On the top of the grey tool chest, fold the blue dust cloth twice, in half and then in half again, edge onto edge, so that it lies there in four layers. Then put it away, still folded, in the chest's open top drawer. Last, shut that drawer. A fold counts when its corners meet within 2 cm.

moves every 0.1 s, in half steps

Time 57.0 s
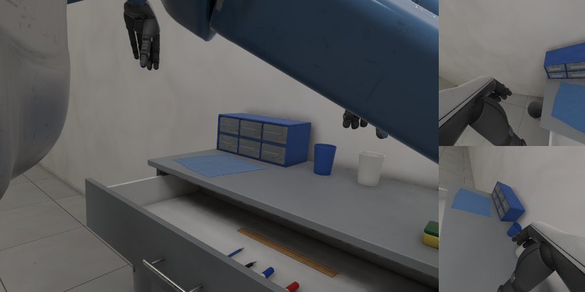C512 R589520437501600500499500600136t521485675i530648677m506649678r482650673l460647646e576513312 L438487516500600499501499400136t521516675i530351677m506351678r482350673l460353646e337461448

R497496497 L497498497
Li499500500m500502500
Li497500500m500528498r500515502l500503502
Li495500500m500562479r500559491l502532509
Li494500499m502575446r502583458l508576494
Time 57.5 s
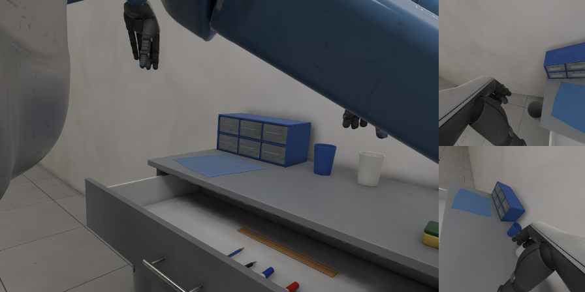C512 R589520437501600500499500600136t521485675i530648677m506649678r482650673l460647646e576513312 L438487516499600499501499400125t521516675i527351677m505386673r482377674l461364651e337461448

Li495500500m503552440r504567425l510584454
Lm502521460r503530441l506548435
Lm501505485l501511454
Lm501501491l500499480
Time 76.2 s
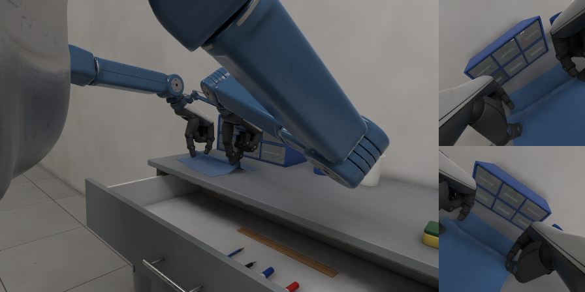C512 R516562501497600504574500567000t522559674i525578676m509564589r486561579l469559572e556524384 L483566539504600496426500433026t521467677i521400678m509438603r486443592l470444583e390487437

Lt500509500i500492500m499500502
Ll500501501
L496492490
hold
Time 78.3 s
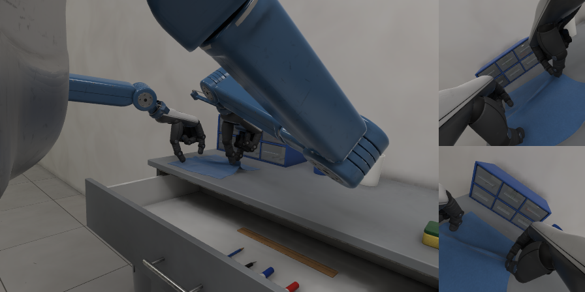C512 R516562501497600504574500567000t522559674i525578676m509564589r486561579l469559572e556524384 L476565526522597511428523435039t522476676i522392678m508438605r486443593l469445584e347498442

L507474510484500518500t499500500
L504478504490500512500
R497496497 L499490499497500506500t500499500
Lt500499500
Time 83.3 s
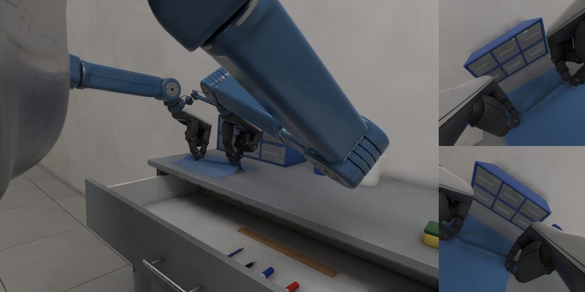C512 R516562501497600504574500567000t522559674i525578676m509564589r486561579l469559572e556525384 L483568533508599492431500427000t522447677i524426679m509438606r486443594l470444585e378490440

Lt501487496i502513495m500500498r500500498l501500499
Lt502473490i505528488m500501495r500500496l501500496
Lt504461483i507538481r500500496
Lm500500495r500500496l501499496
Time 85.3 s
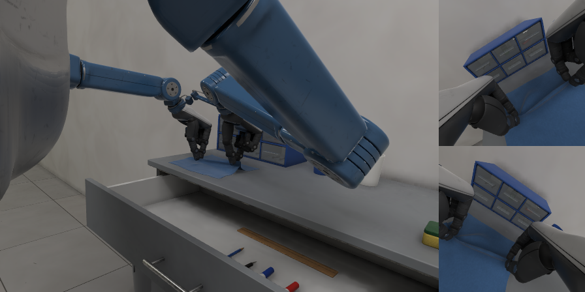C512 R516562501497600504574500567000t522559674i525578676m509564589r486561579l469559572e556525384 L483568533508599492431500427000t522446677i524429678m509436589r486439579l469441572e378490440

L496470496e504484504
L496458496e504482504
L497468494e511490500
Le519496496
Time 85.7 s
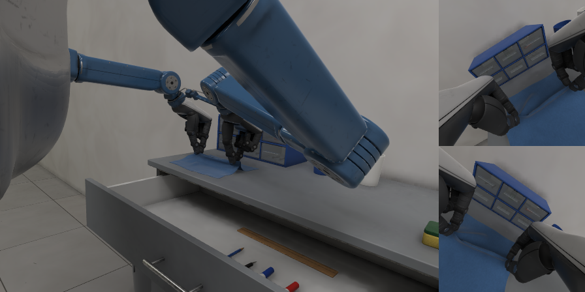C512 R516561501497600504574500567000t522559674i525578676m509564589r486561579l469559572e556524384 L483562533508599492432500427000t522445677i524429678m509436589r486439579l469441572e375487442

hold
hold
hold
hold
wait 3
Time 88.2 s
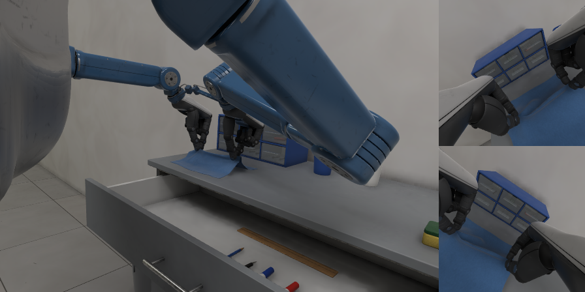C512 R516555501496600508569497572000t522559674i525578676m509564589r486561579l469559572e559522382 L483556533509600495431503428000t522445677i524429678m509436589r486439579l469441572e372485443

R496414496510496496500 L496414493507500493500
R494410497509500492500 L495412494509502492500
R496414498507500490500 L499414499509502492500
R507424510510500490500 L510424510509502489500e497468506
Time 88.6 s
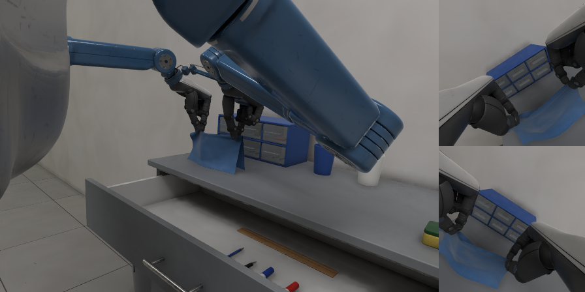C512 R516538501501599515569488572000t522559674i525578676m509564589r486561579l469559572e562517385 L483539533514599502431511428000t522445677i524429678m509436589r486439579l469441572e363479446

R522440523513502488500 L520438525512500486500e515464505
R531466536515502486500 L530466535513500485500e534482498
R534490539513500488500 L531490536512500486500
R522502526 L519502523
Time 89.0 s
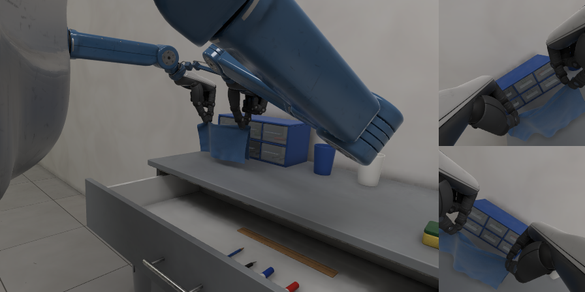C512 R523532509510597523568477570000t522559674i525578676m509564589r486561579l469559572e562514387 L490533541523597509432523430000t522445677i524429678m509436589r486439579l469441572e367474446

L507500507504500496500
hold
R496496496501500499500 L495498494
hold
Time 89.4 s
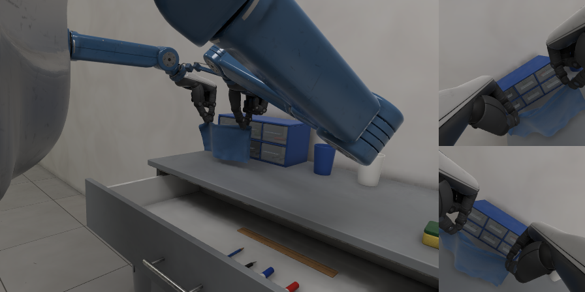C512 R523532510510597524567476570000t522559674i525578676m509564589r486561579l469559572e562514387 L490533542524597511432524430000t522445677i524429678m509436589r486439579l469441572e368475446

hold
hold
L499498496
R497496497
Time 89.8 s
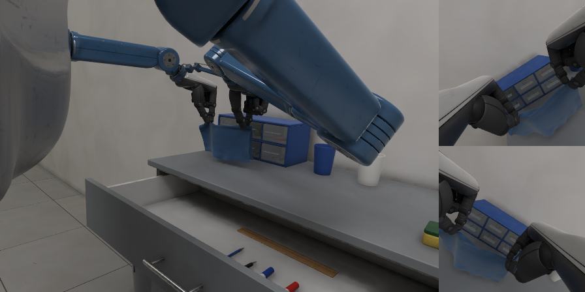C512 R523532510510597524567476570000t522559674i525578676m509564589r486561579l469559572e562514387 L490534542524597511432524430000t522445677i524429678m509436589r486439579l469441572e368476446

hold
hold
hold
hold
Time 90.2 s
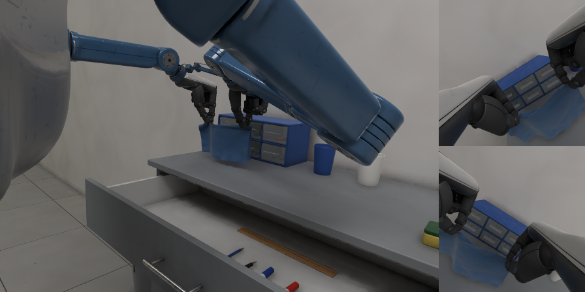C512 R523532510510597524567476570000t522559674i525578676m509564589r486561579l469559572e562514387 L490534542524597511432524430000t522445677i524429678m509436589r486439579l469441572e368476446

R496520496 L495520494
R492544491e496514490 L492542491
R486554485e496518487 L485554484
R481544480e496518487 L480544478
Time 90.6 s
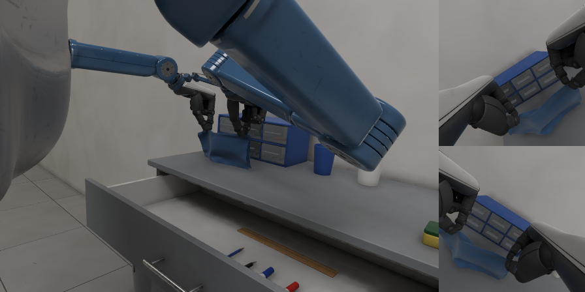C512 R522541508510597524567476570000t522559674i525578676m509564589r486561579l469559572e562516384 L489542540524597511432524430000t522445677i524429678m509436589r486439579l469441572e366480445

R470530471 L469530469
R462516462 L463516460
R462510459 L460510458
R462512459 L460514458
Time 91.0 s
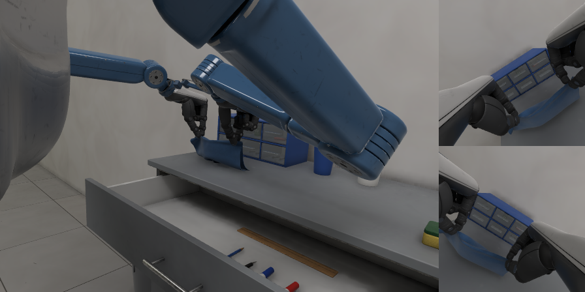C512 R515545501510596525567475570000t522559674i525578676m509564589r486561579l469559572e562520381 L482546533524596512433525430000t522445677i524429678m509436589r486439579l469441572e354483446

R462524459500500497500 L460524458500500497500e449518498
R462532459503500494500 L460534458502500496500e444526492
R459538459503500494500 L458540457502502496500e445538488
R459540459504500496500t504530487 L459542456502502496500e450546484
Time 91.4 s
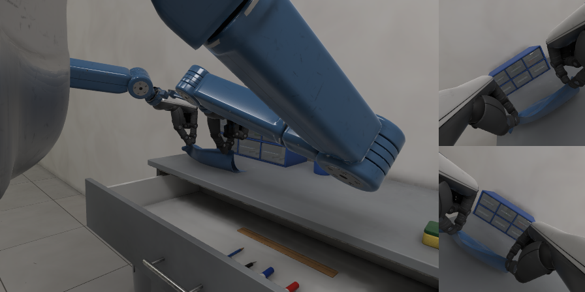C512 R507552493513595527566471569000t522559674i525578676m509564589r486561579l469559572e560524378 L474554525527595514433529431000t522445677i524429678m509436589r486439579l469441572e341489444

R459542459504502496500 L460542458503500494500e450546481
R459542459506502495500 L460542458504500496500e453548479
R460540460504500493500i504470486 L462542459504502496500
R465536462503500494500 L463538460503502494500
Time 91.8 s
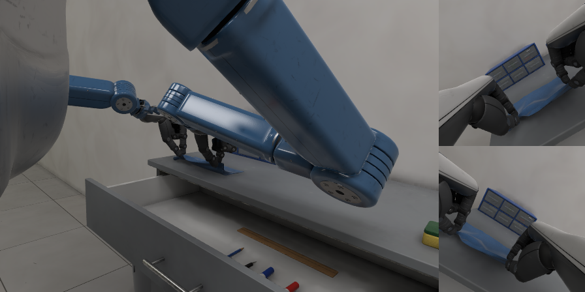C512 R499561485517594531565466568000t520559674i523578676m509564589r486561579l469559572e557530375 L466562517530594518434534432000t522445677i524429678m509436589r486439579l469441572e329499440

R469528466 L469530466
R474518472i506469486 L474520472
R485508484t505530486 L486508483
Rt505531486
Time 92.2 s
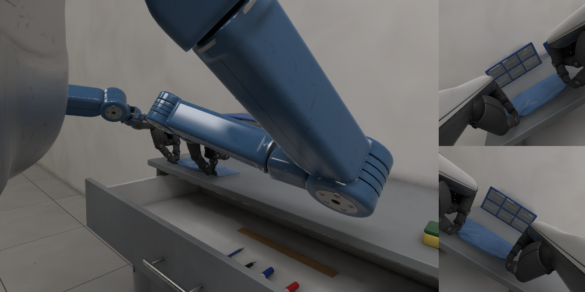C512 R495564480517593532565465567000t520559675i523577677m509564589r486561579l469559572e555534373 L462566512531593518435535433000t522445677i524429678m509436589r486439579l469441572e322506436

Ri506469485
hold
Rt506532486
R497496497
R496494498 L496496498
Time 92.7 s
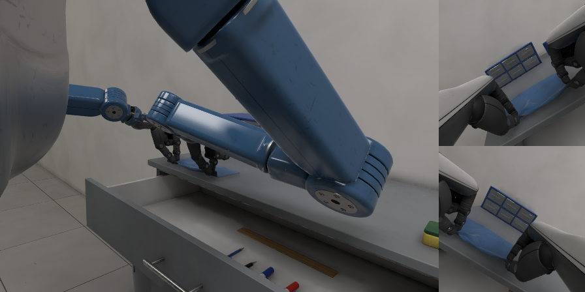C512 R495565480517593531565466567000t520559675i524578677m509564589r486561579l469559572e555534373 L462566512531593518435534433000t522445677i524429678m509436589r486439579l469441572e322505436

L496496498
R497496497
hold
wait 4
R496496498t505527488i505473487m500500501r500500501l500500501 L497496497t504467486i506532485m500500501r500500501l500500501
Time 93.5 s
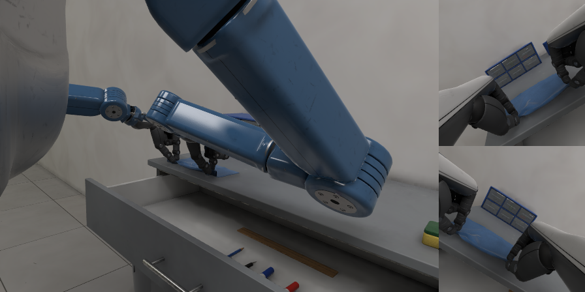C512 R495564480517594531565466567000t520559675i524577677m509564589r486561579l469559572e555534373 L462566512531593518435534433000t522445677i524429678m509436589r486439579l469441572e322505436

R497494497t503507496i501492496m500500503r500499502l501499502 L496494496t502488494i502509495m500502507r500503504l501500504
R497492497t502483501i499514501m500498509r500498507l501498506 L496492496t500513500i498481500m500502514r500502507l501503509
R497492497t502474502i498522502m499498514r500497508l501497507 L497492497t499523500i497473500m500500511r500502512l501503510
Rt501473502i498524502e501494507 L499492496t499525501i497471500m500500509r500501509
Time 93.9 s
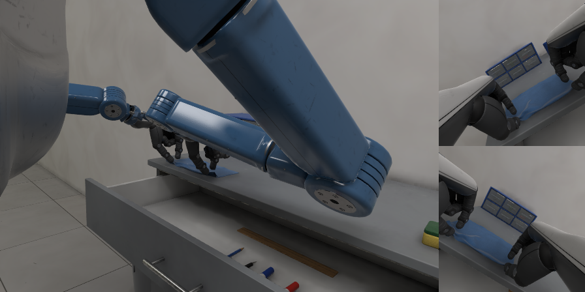C512 R495563480517594531565466567009t521545676i522589678m509562599r486559586l469557578e554534373 L461565512531593518435534433009t522456676i523413678m509438601r486442588l469444581e322505436

R496492496t500487501i499511501m500500507r500500503 L497492494t500512500i499486500m500500503r500501506l501501504
R492486491t500497500r500500503l500500502 L492486491i500497500m500501502
R488480487t500501500i500499500r500500503l500500502 L488482487
R486478485r500500503l501500502 L486478485
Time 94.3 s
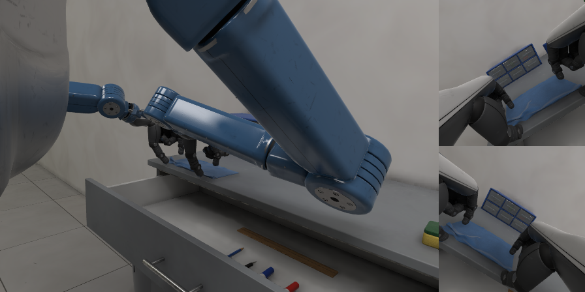C512 R493561479517593531565466567028t521532677i522601679m509562605r486558591l469556582e555533374 L460563511531593518435535433028t521468676i522399678m509438605r486443594l470445585e320504436

R489478488500498500500r500500503l501500502 L486480485500498500500
R503480506497484503500r500499502l501500502 L488484490496488501500
R518484525493470504500 L493488490490480501500e511508500
R526486533491462505500 L499490490489474502500
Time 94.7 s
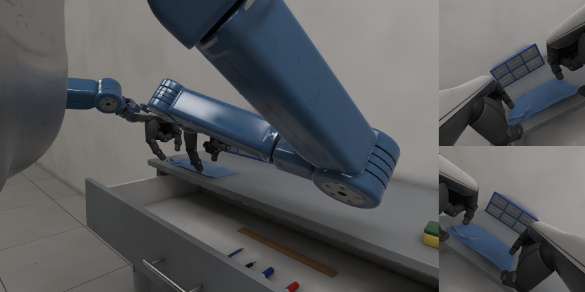C512 R494558480513594530558468575027t521533676i522600678m509562605r486557594l470556584e559529373 L458560509530594517440532427027t521468676i522399678m509438605r486443594l470445585e318505435

R524484538491462508500 L500488489489474502500
R520482539493462510500e556430484 L502490487487474504500
R516482540493460510500 L502488487487472504500
R514484539493460510500 L508488485489472502500
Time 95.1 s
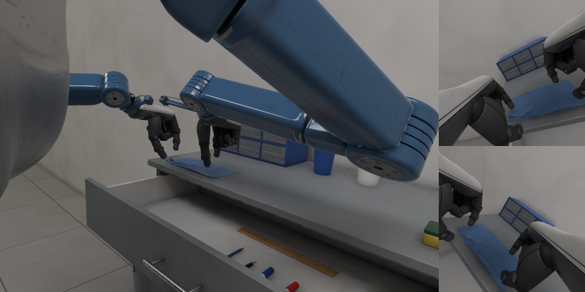C512 R497556488501597525537477590027t521533676i522600678m509562605r486557594l470556584e570515370 L458558507525596514455524414027t521468676i522399678m509438605r486443594l470445585e323508435

R511486539494462511500 L510490485490472504500
R510488540494462511500 L513490488490474504500
R507490540494462511500 L516490488489474502500e552498509
R503492538494462511500 L517492489489472502500e555496509
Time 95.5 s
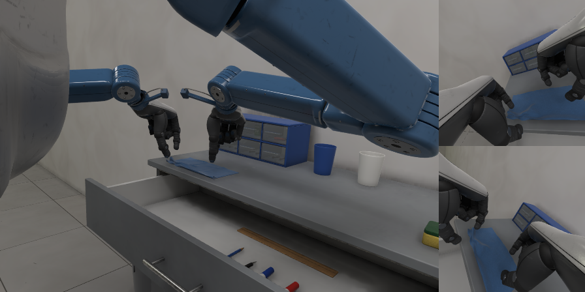C512 R499555496490598516512485598027t521533676i522600678m509562605r486557594l470556584e575506371 L461556504522597511473517405027t521468676i522399678m509438605r486443594l470445585e331510435

R502494537494464511500 L517494489489472502500
R499494534494462508500 L519496488490472501500
R496494531496462507500 L519498488494472500500
R493496528497462506500 L520500487496472498500
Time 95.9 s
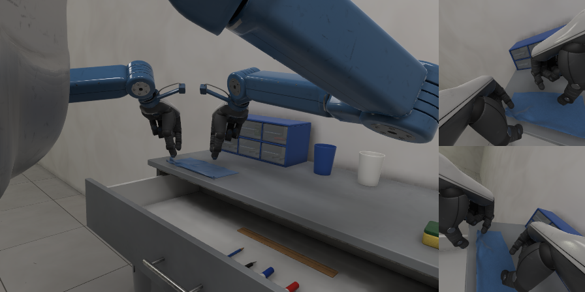C512 R498555503482598506485491598027t521533676i522600678m509562605r486557594l470556584e574502376 L464556502521598508493510401027t521468676i522399678m509438605r486443594l470445585e341511436

R492498527497462506500 L520502487496470496500
R491498525496462504500 L520502487496470496500
R489498524497464503500 L520502489497470497500e560506496
R489498521499466501500 L522502491497468500500e567498498
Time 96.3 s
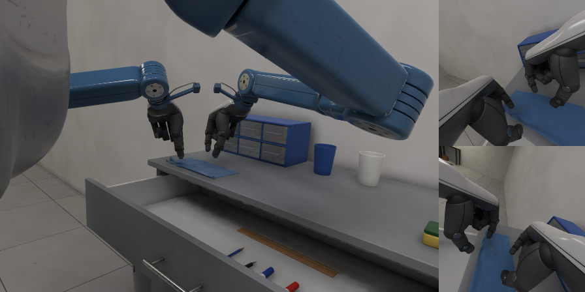C512 R497555508480598497459494591027t521533676i522600678m509562605r486557594l470556584e570502384 L469557500522597510514507401027t521468676i522399678m509438605r486443594l470445585e350514434

R488502519497466500500 L523504492497466500500e568486502
R488502517497466500500 L523504492496466498500e568472508
R488502517496468498500 L520502495497466500500e565464511
R490504515496468498500 L519504494496466501500e568462508
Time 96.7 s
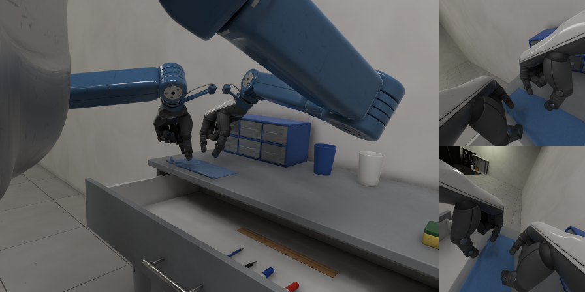C512 R495556512481598490438496578027t521533676i522600678m509562605r486557594l470556584e564504393 L474558500521597513538504408027t521468676i522399678m509438605r486443594l470445585e362510436

R490504515496466498500 L519504494496466501500e568462505
R491504514497466497500 L517502495494466500500e568462502
R491504514497470497500 L514502495496470498500e564466501
R494500508499482499500 L507500496497482500500e542478499
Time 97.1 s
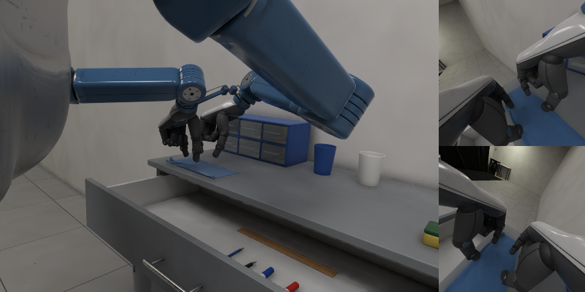C512 R493558515486598483421499561027t521533676i522600678m509562605r486557594l470556584e555505404 L477560499519597514559500419027t521468676i522399678m509438605r486443594l470445585e374503436

Le521488499
hold
R497496497500500500500 L499496496500500500500
hold
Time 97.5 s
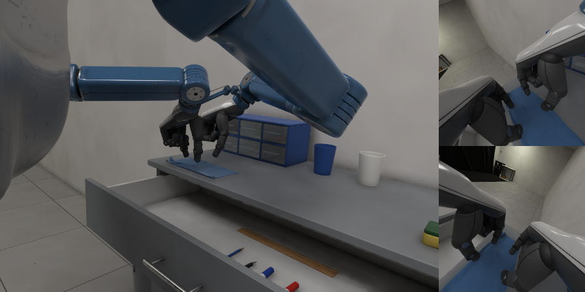C512 R493558515486597482419499559027t521533676i522600678m509562605r486557594l470556584e554505405 L478560499518597514561500421027t521468676i522399678m509438605r486443594l470445585e376502437

R499498499 L499498499
hold
hold
hold
R500498497
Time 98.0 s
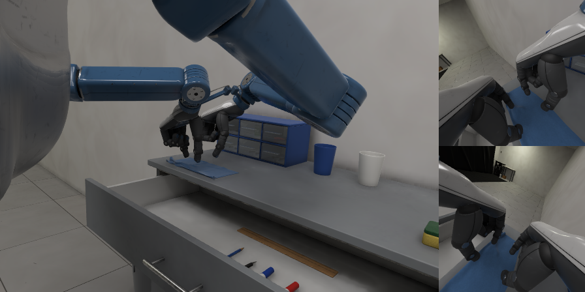C512 R493558515486597482419499559027t521533676i522600678m509562605r486557594l470556584e554505405 L478560499518597514561500421027t521468676i522399678m509438605r486443594l470445585e376502437

hold
hold
hold
R497514494500506500500 L494518500500506500500e496494504
R499532490500512500500 L492538500500512500500e483490508
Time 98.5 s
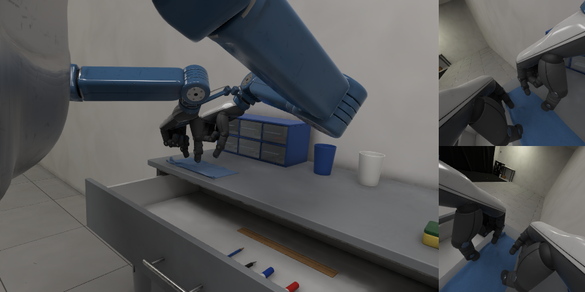C512 R493559515486597482420499560027t521533676i522600678m509562605r486557594l470556584e554506405 L478561499518597514560500420027t521468676i522399678m509438605r486443594l470445585e375501437

R499544487499516499500 L489546500500516500500e479500506
R499538490501516499500 L490538498500516500500e479508501
R497522491 L492522497
R500506494 Lt500497500i500502500
